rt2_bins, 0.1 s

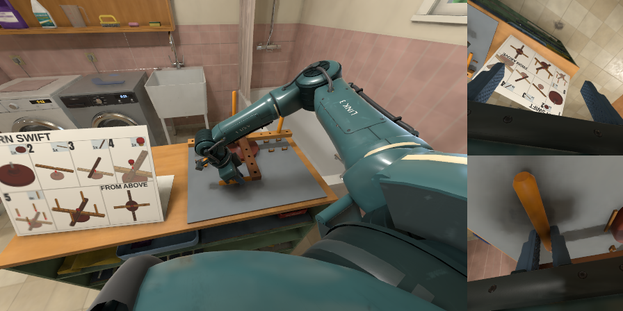R 400 -237 45, -15 -47 -87, 95 -31 0, 16. L 354 220 491, 0 0 -100, 0 100 0, 110. Base. Head -29 43. Camera 101 -41 496, 63 -36 -69, -49 -87 0

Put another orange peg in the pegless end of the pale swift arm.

0 131 139 130 128 128 128 238 128 128 128 128 128 128 0 128 128 128 128 128
